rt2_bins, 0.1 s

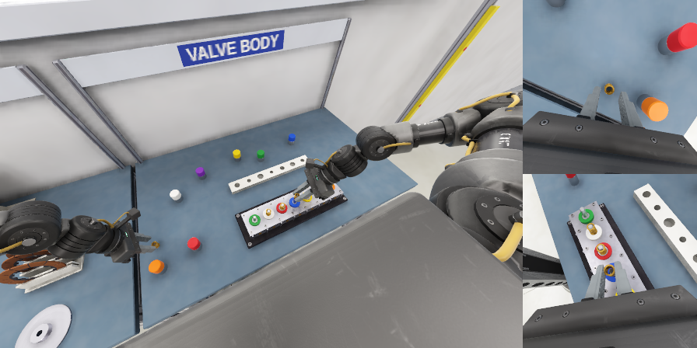R 346 -284 103, 16 59 -79, 96 -26 0, 18. L 425 242 44, 7 -27 -96, -97 -25 0, 33. Base. Camera 116 -32 653, 54 -26 -80, -43 -90 0

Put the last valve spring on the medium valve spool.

0 128 128 123 128 128 128 255 129 127 123 128 128 128 177 128 128 128
